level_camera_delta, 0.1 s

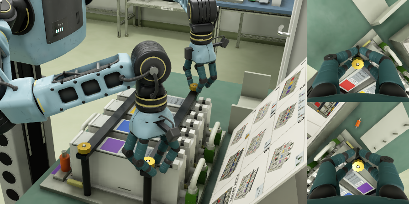R 11 479 591, 4 100 -7, -87 0 -49, 8, tips 19 -14 128, 19 10 127, -19 21 131, -19 -20 131. L 150 478 970, 7 100 4, 44 0 -90, 2, tips 19 11 129, 19 -7 128, -19 -21 131, -19 20 131. Base. Camera 636, 1 49 87, 100 -3 0

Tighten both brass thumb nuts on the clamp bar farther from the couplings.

R507499508500431500531t500487502i500518504m500507500r500491500 L492500508500431500536t500517502i500480504m500492500r500508500
